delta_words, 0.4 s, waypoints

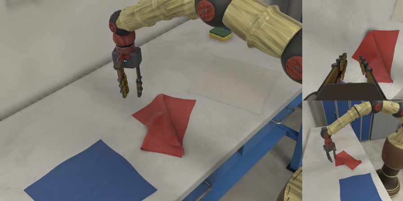R -133 768 998, 0 100 0, 97 0 -25, 40. Camera 868, -5 63 77, 100 8 0

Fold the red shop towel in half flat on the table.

R left 2 down 60 near 27 ccw 9
